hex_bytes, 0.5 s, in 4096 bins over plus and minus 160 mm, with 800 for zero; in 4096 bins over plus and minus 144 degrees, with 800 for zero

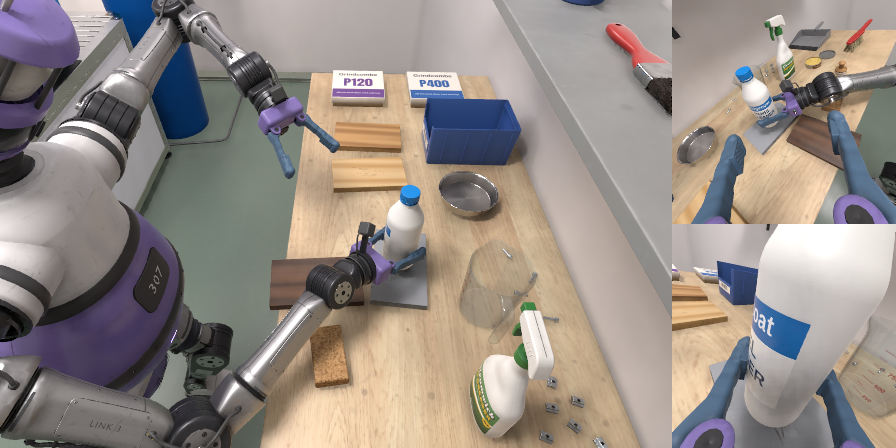R 144 684 555, 73 19 65, 66 0 -75, 72. L -47 524 638, 60 49 -64, -73 0 -68, 100. Camera 779, 0 75 66, 100 0 0

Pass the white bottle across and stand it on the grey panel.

74F821880800800800720800800800800800800000
